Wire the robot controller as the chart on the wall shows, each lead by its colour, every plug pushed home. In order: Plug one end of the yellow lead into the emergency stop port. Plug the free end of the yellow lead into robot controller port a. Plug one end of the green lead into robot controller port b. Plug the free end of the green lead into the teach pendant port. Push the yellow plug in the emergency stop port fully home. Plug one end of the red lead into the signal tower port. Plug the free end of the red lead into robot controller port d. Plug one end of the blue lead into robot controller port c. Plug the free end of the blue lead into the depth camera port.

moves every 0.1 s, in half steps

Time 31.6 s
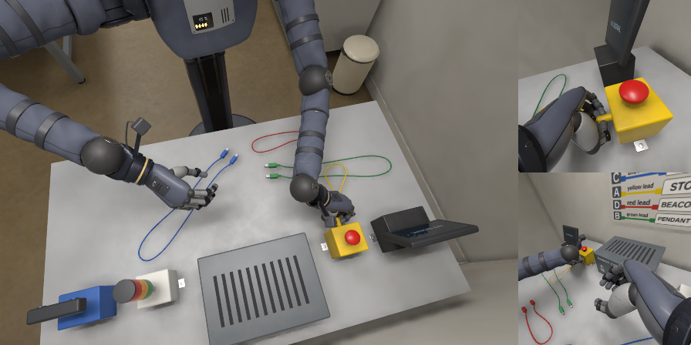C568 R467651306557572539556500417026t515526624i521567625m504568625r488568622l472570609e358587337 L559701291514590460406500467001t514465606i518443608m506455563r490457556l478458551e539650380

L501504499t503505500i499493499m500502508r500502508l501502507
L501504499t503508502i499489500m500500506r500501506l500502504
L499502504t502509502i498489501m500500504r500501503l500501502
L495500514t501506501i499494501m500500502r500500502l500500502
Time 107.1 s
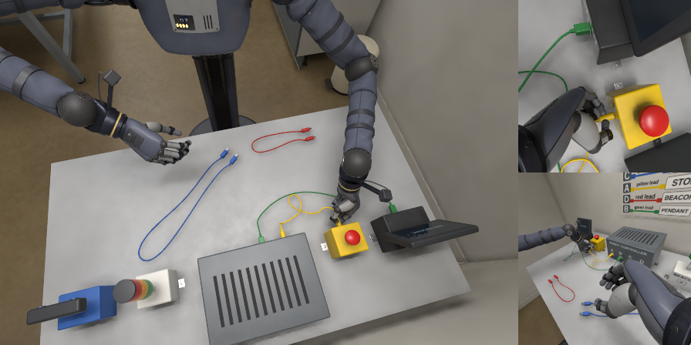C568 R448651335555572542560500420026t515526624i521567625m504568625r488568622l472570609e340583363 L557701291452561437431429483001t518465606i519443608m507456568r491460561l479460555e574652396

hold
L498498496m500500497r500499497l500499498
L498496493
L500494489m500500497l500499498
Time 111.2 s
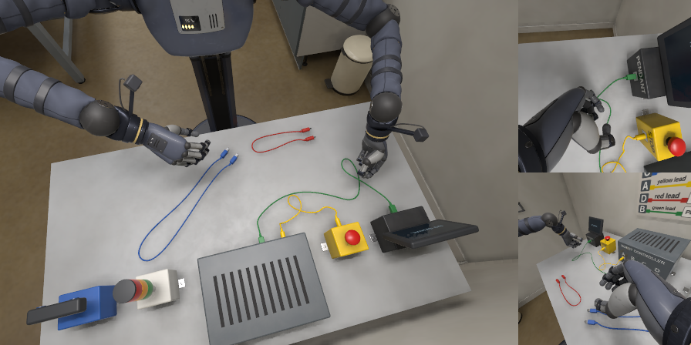C568 R462651335549572549571500430026t515526624i521567625m504568625r488568622l472570609e350583350 L579683323461561431435429474014t517473606i517432608m506456574r490460566l479460559e589637426

B500500571
R501500501 B500500574
B500500574
B500500571
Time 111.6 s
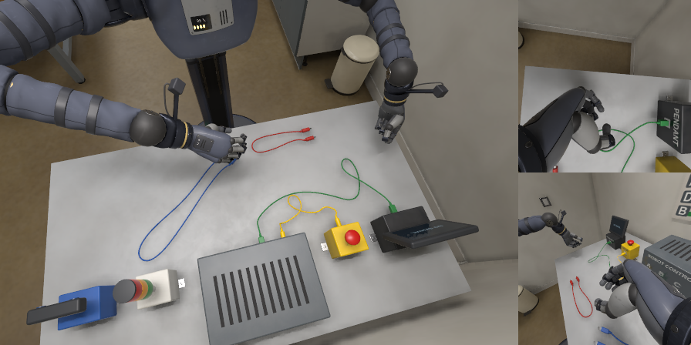C568 R485651340537572559585500447026t515526624i521567625m504568625r488568622l472570609e371583330 L601683353477561424442429460014t517473606i517432608m506456574r490460566l479460559e588637456

B500500565
B500500556
B500500544
B500500531
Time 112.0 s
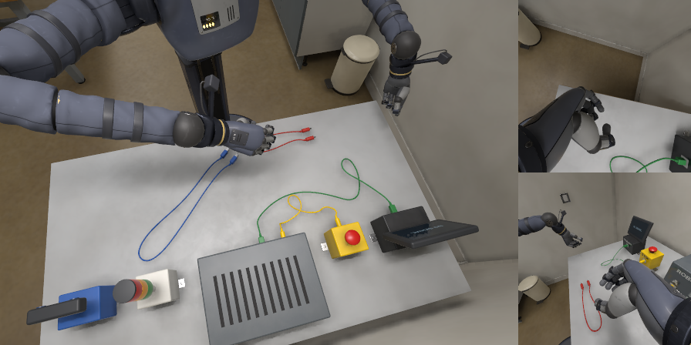C568 R499651346527572564592500461026t515526624i521567625m504568625r488568622l472570609e391583317 L613683377489561421449429452014t517473606i517432608m506456574r490460566l479460559e583637478

R497500497 L497500497 B500500516
R494500497 L497500494
hold
hold
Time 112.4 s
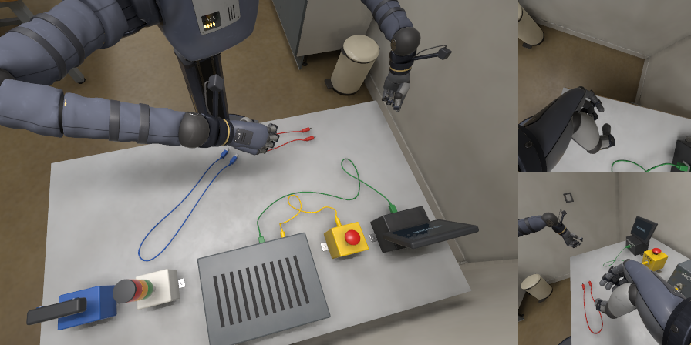C568 R500651346526572564593500462026t515526624i521567625m504568625r488568622l472570609e394583315 L613683379491561421449429451014t517473606i517432608m506456574r490460566l479460559e582637481

L499500501
hold
hold
hold
hold
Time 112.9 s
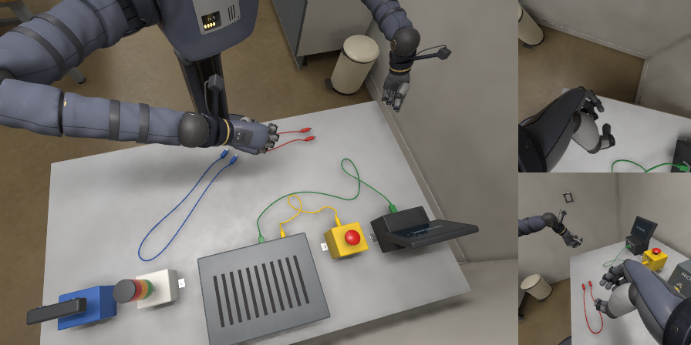C568 R500651346526572564593500462026t515526624i521567625m504568625r488568622l472570609e394583315 L613683379491561421449429451014t517473606i517432608m506456574r490460566l479460559e582637481

Rt500499500i500503501m500499499
Rt500490502i499513503m500489492r500494497l501498499
Rt500476502i497526502m501478475r501478482l504484494
Rt500467499i495532498m502479461r502473465l506473479
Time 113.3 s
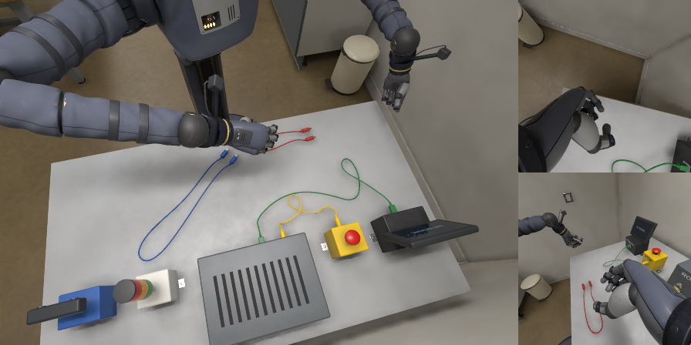C568 R500651346526572564593500462037t515516626i520581628m504555615r487559617l474566608e394583315 L613683379491561421449429451014t517473606i517432608m506456574r490460566l479460559e582637481

Rt500471497i495525496m502489464r503480452l506473462
Rm501496477r502492466l502485459
Rr500500481l501495475
Rm500499494r500501495l500500491
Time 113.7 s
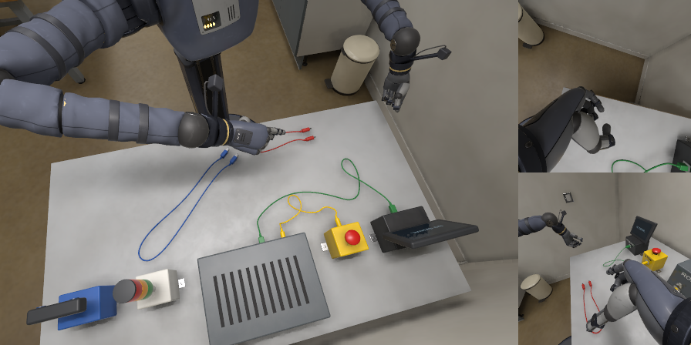C568 R500651346526572564593500462070t515488623i515603624m506543578r490539570l478538564e394583315 L613683379491561421449429451014t517473606i517432608m506456574r490460566l479460559e582637481

Rm500501496r500501497l500501496
Rl500501497
hold
hold
R499500499
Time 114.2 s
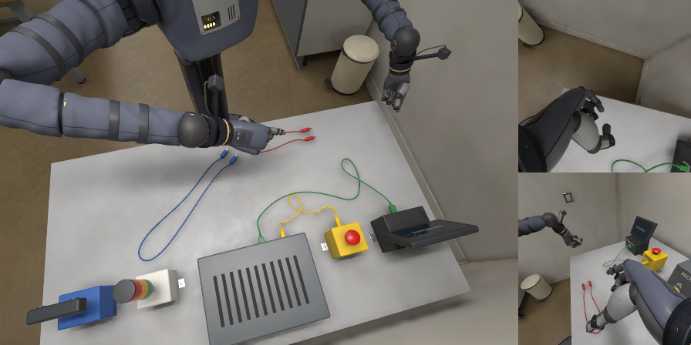C568 R500651346526572564593500462071t515488623i515604624m506544574r490540567l479539560e394583315 L613683379491561421449429451014t517473606i517432608m506456574r490460566l479460559e582637481

R491500492499502501500
R480500478500508503500
R465500464500512506500
R449498452502518507500
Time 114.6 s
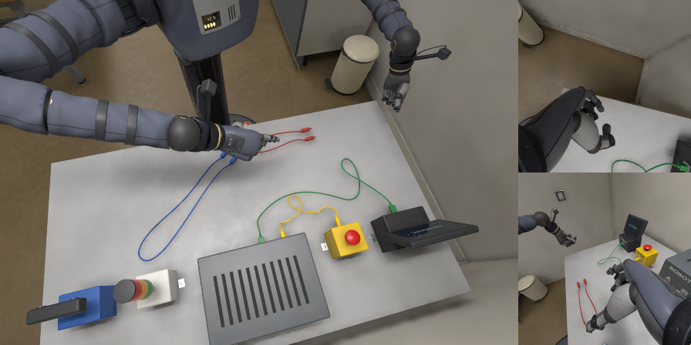C568 R495652340528573562590503456071t515488623i515604624m506544574r490540567l479539560e389582317 L613683379491561421449429451014t517473606i517432608m506456574r490460566l479460559e582637481

R435498444503524508500e430498533
R425500442504528510500e416506542
R418502444509530508500e412516549
R414504451514532508500e408528556
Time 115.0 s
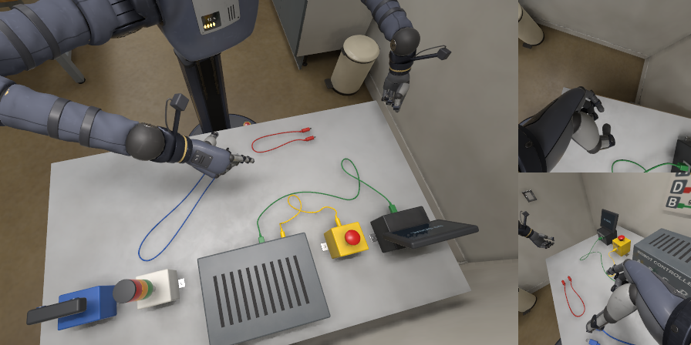C568 R479652328537571559578510438071t515488623i515604624m506544574r490540567l479539560e372584326 L613683379491561421449429451014t517473606i517432608m506456574r490460566l479460559e582637481

R418510464517532505500
R429516479523530502500
R442522494525528499500
R459526508528524496500
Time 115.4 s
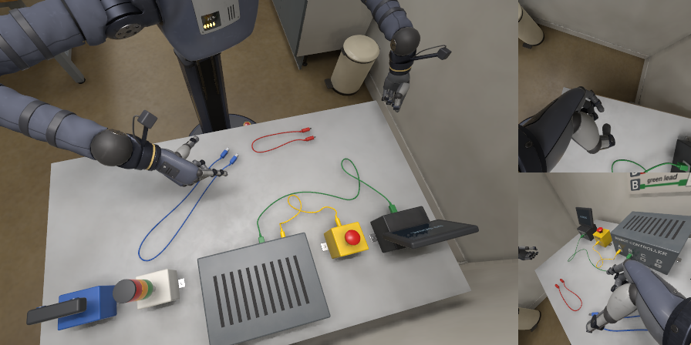C568 R465655324550561561563523425071t515488623i515604624m506544574r490540567l479539560e355597338 L613683379491561421449429451014t517473606i517432608m506456574r490460566l479460559e582637481

R481526520530518495500e464594546
R499526530528514494500e482590533
R516522535527508492500e495594526
R529516539525504491500e506590517
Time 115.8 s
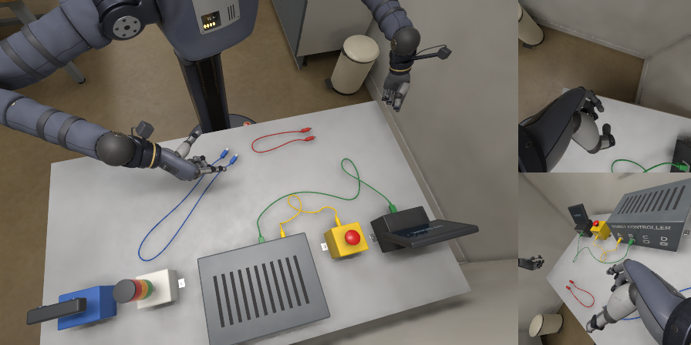C568 R467659331559545567558535426071t515488623i515604624m506544574r490540567l479539560e349617346 L613683379491561421449429451014t517473606i517432608m506456574r490460566l479460559e582637481

R532514539521500492500e514582511
R531508535517498494500e516564507
R526504528513498495500e517548502
R520502519508498497500
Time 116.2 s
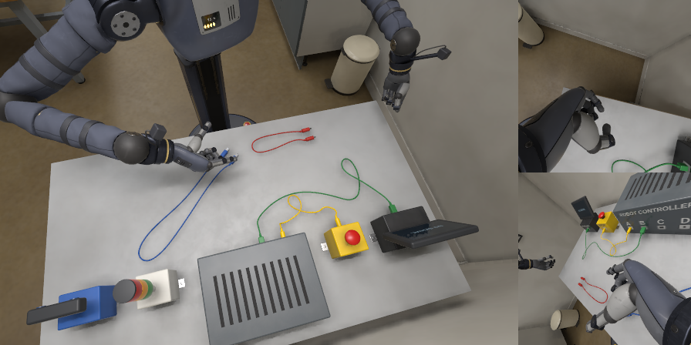C568 R473661338560534572560541431071t515488623i515604624m506544574r490540567l479539560e353632348 L613683379491561421449429451014t517473606i517432608m506456574r490460566l479460559e582637481

R512500511
hold
hold
hold
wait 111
